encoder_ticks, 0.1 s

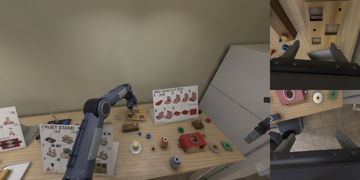R joints 37 -4 -10 83 -14 86 -48, 253 -536 338, 0 0 -100, 0 -100 0, 110. L joints -16 68 -4 45 3 72 91, 626 -8 112, -7 -30 -95, 97 -23 0, 83. Torso joints 594. Base. Camera 61 -3 743, 80 -1 -60, -1 -100 0
2475,2004,1939,2997,1887,3021,1504,110,1863,2817,2001,2562,2079,2866,3083,83,594,0,0,2048

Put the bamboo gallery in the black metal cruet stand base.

2475,2005,1939,2997,1887,3021,1504,110,1883,2841,1999,2604,2104,2773,3119,83,594,0,0,2048
